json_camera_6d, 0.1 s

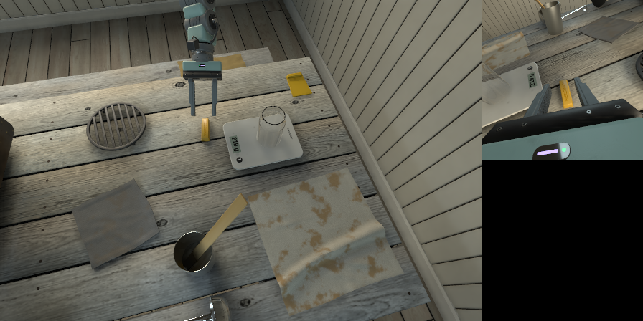R -113 -146 813, 0 99 11, -100 1 -4, 50. Camera 726, 3 -46 -89
{"arm": {"position": [-0.113, -0.146, 0.813], "rotation": [0.042, 0.109, -0.993, -0.999, 0.009, -0.041], "gripper": 0.050}}

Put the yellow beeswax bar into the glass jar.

{"arm": {"position": [-0.114, -0.153, 0.824], "rotation": [0.052, 0.089, -0.995, -0.998, 0.033, -0.049], "gripper": 0.050}}
